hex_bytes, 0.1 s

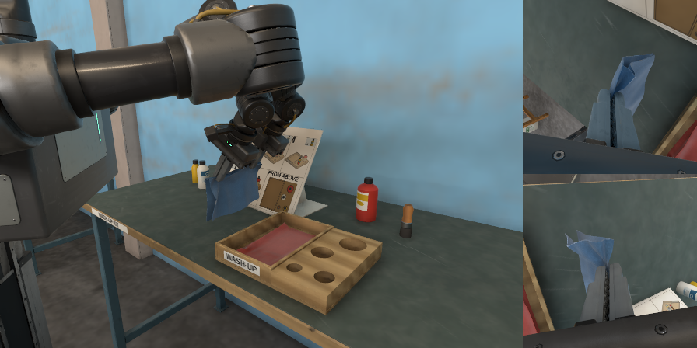R -110 216 775, -45 83 31, -69 -55 47, 3. L -31 213 890, -46 83 31, 69 55 -47, 2. Base. Camera 401, 0 27 96, 100 2 0

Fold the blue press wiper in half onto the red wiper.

800800800800800800F8E8017FB803800800800FA080080079E
